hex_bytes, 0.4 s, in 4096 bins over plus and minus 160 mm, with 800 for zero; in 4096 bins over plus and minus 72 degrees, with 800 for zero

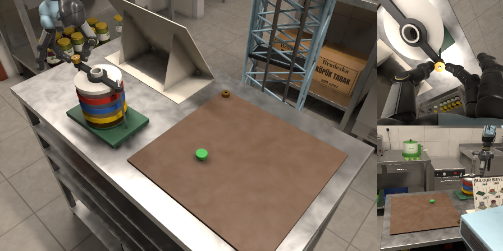R -334 515 831, 0 100 0, -99 0 -15, 21, tips 0 -24 175, 30 95 177, 0 20 177, -30 96 176. Base. Camera 718, 0 69 72, 100 1 0

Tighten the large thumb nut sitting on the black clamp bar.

7FB7FD7FE8007F6AB0F4E800800800800800800800800800800800800800800800
